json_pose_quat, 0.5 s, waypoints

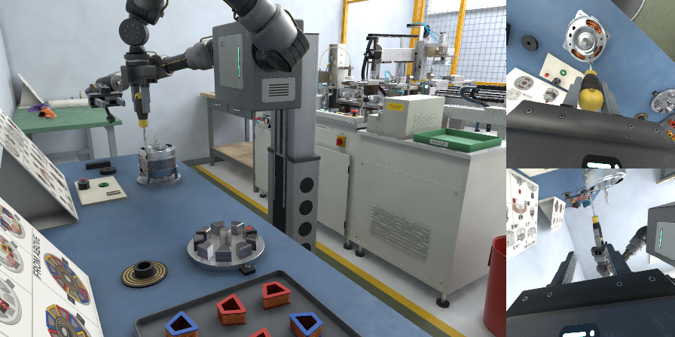R 506 -153 239, -17 98 -6, -98 -17 0, 55. L 443 69 247, 0 0 -100, -43 90 0, 32. Base. Camera 595 1175 390, -40 -87 -30, -91 42 -1
{"right": {"position": [0.506, -0.153, 0.239], "rotation": [0.440, -0.558, 0.469, 0.525], "gripper": 0.055}, "left": {"position": [0.443, 0.069, 0.247], "rotation": [0.001, -0.223, 0.975, -0.002], "gripper": 0.032}, "base": [0.000, 0.000, 0.000]}

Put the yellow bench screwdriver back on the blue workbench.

{"right": {"position": [0.506, -0.152, 0.239], "rotation": [0.440, -0.558, 0.469, 0.524]}, "left": {"position": [0.426, 0.048, 0.320], "rotation": [-0.001, -0.292, 0.956, 0.001], "gripper": 0.000}}
